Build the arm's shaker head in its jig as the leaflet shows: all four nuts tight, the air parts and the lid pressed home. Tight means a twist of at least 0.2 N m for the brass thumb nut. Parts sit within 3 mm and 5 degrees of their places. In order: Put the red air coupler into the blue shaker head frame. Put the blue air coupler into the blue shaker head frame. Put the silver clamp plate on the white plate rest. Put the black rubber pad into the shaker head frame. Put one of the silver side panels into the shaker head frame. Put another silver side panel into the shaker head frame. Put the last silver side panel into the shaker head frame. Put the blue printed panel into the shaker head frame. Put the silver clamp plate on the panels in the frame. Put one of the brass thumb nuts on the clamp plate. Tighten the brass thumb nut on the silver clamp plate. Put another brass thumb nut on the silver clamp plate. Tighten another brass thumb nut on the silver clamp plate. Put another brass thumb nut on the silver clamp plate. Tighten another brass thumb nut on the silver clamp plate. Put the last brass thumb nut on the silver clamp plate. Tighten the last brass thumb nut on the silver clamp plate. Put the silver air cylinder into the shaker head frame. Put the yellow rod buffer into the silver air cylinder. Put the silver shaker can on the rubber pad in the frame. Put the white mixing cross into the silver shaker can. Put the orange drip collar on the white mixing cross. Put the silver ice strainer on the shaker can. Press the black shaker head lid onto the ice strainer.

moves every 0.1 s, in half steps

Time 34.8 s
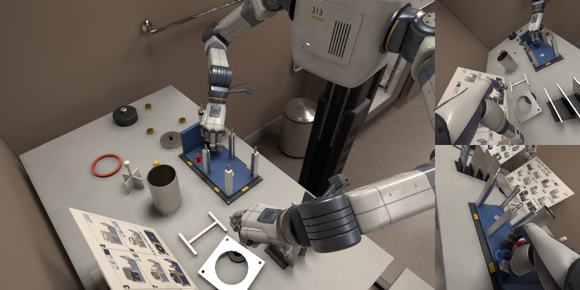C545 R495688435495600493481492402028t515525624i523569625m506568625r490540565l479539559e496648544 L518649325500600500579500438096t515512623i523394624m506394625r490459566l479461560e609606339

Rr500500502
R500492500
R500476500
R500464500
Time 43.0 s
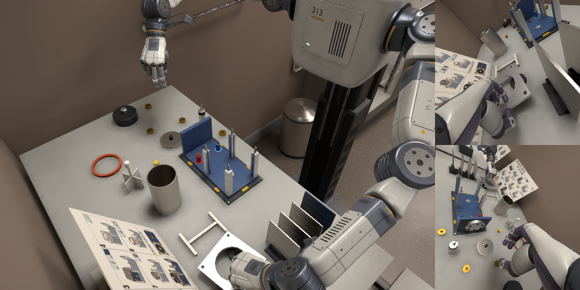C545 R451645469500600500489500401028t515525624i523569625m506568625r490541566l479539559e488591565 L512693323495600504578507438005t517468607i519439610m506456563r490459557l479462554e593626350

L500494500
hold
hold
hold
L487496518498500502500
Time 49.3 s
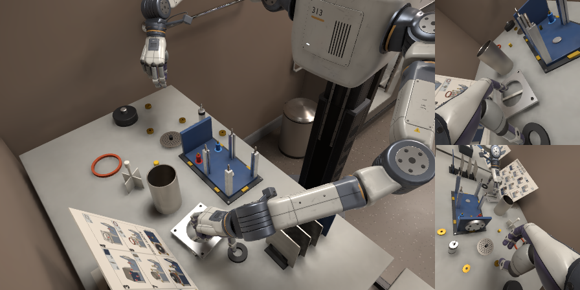C545 R451645469500600500489500401028t515525624i523569625m506568625r490541566l479539559e488591565 L492688349491600497579506439096t515512623i523398625m506394626r490460566l478461559e591626351

L504494497500492498500t500488502i500505500m500507500
L511490494500482498500t500483502i500510500m500512500
L521484490502470498500m500511500
L528484487503458495500t499491499m500511499
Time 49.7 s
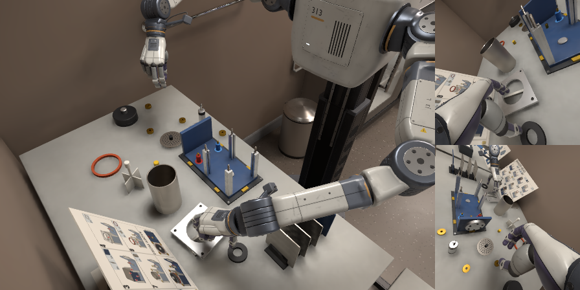C545 R451645469500600500489500401028t515525624i523569625m506568625r490541566l479539559e488591565 L494687348493600497586505449077t516497625i523408627m506404626r490460566l478461559e595624348

L537482481503442493500t499497500m500505500e557464468
L543482478505432493500t500498500i500503500m500505500e559458467
L543492480506432497500i500504500m500503500
L538506483506440497500t500501500i501500500m500501500
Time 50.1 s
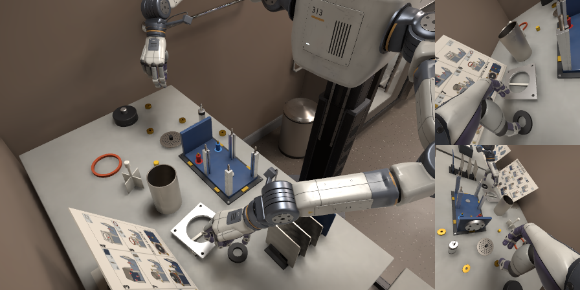C545 R451645469500600500489500401028t515525624i523569625m506568625r490541566l479539559e488591565 L502684344498600497599502489068t515494625i523410626m506411625r490460566l478461559e607618342

L530518487506452497500t500493500i500502500m500503500r500499499
L520522488506466497500t500501500i500499500m500501500r500499500
L511526492502480498500t500493500i500505500m500505500r500499499l501499499
L504524497t500503500i500502500m500499500r499500500l501500500
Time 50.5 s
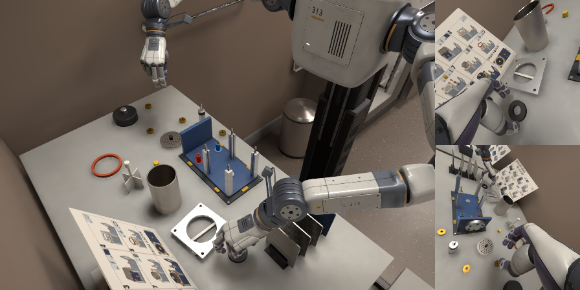C545 R451645469500600500489500401028t515525624i523569625m506568625r490541566l479539559e488591565 L507687342500600500599500514065t515492625i524411626m506413625r490460566l478461559e611619342

L500518502500498500500m500499500
Lr500500501l500500501
L500502500
hold
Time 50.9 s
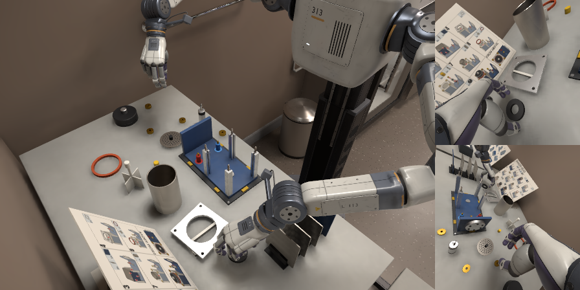C545 R451645469500600500489500401028t515525624i523569625m506568625r490541566l479539559e488591565 L507690342500600500599500516066t515493625i524413626m506413625r490459566l479461560e611620343

hold
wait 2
L500514500
L500526500
L500530500
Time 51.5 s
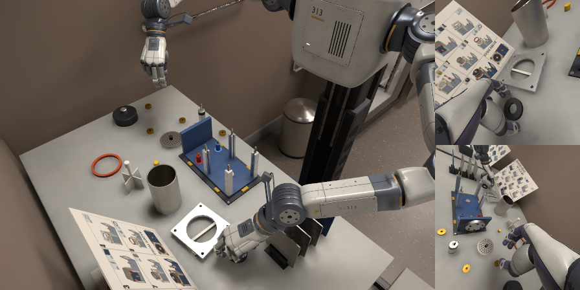C545 R451645469500600500489500401028t515525624i523569625m506568625r490541566l479539559e488591565 L507693342500600500599500515066t515494625i524413626m506413625r490459567l479461560e610622343

L500524498
L500514500
hold
hold
Lt500497500i500504500m500505500
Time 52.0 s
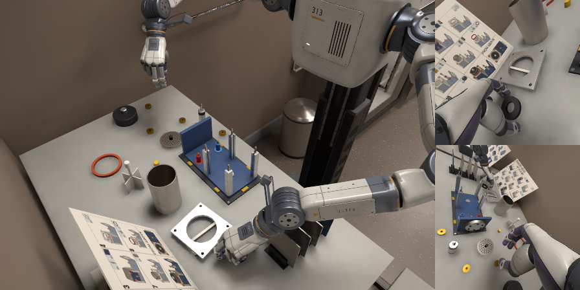C545 R451645469500600500489500401028t515525624i523569625m506568625r490541566l479539559e488591565 L507696342500600500599500515066t515494625i524413626m506413625r490459567l479461560e610623344

hold
Li500504500m500505500
Lt500497500i500504500m500505500
Li500505500m500505500
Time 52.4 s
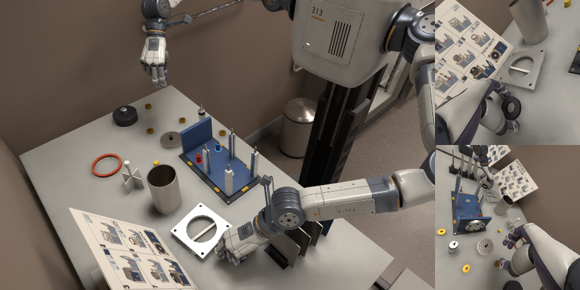C545 R451645469500600500489500401028t515525624i523569625m506568625r490541566l479539559e488591565 L507696342500600500599500515056t515490625i524419626m506420625r490459567l479461560e610623344

Lt500497500i500505500m500505500
Lt500497500i500505500m500505500
Lt500496500i500505500m500505500
Li500505500m500501500
Lt500500499i500501500m500501500
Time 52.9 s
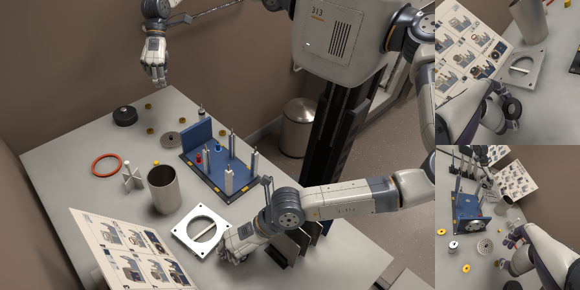C545 R451645469500600500489500401028t515525624i523569625m506568625r490541566l479539559e488591565 L507696342500600500599500515049t515488625i524424626m506424626r490459567l479461560e610623344

Lt500494499i500502499m500503499r500500499l500500499
Lt500488499i499505499m500506498r500500497l500500497
L500498500t501485499i499507499m500507498l501500497
L498488500r500500497
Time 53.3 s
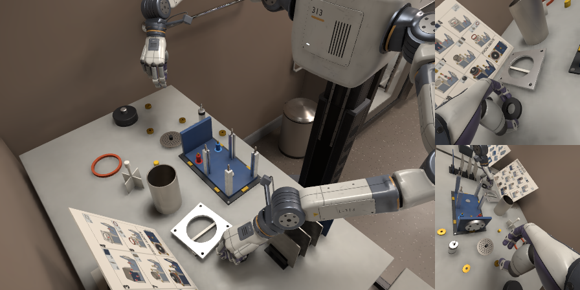C545 R451645469500600500489500401028t515525624i523569625m506568625r490541566l479539559e488591565 L507696342500600500599500515046t515486624i523425625m506425625r490459564l479461557e610623344

L498476500t501485498i500509499m500509498r500500497l501499498
L500468500l501500498
L502470500r500500497l500500498
L502482500r500500497l500500498e501484494
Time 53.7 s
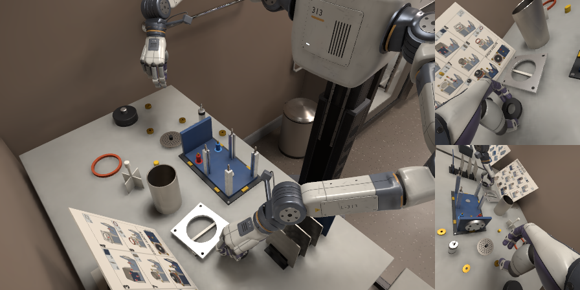C545 R451645469500600500489500401028t515525624i523569625m506568625r490541566l479539559e488591565 L507690342500600500599500515044t515486624i524427625m506427625r490460561l479461555e611621343

hold
Lt501485498r500499497l500499498
hold
hold
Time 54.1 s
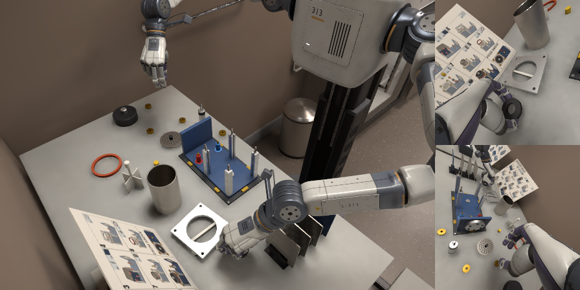C545 R451645469500600500489500401028t515525624i523569625m506568625r490541566l479539559e488591565 L507690342500600500599500515044t515486624i524427625m506427625r490459558l479460552e611620342

L500486500r499499498l500499499
L500468502
L501442506500502500500
L504426513500504500500
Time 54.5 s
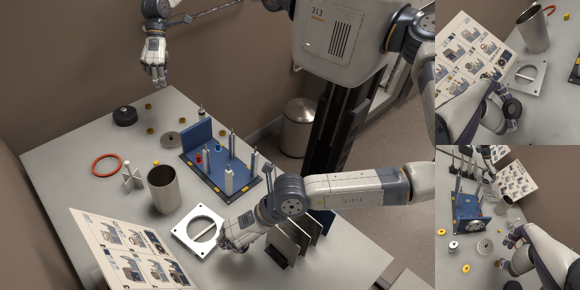C545 R451645469500600500489500401028t515525624i523569625m506568625r490541566l479539559e488591565 L507682343500600500599500515044t515486624i524427625m506427625r490458556l478459551e612617341

L509410529500510500500
L516406546500514500500
L522410569500522500500
L525420589502526498500e515464491
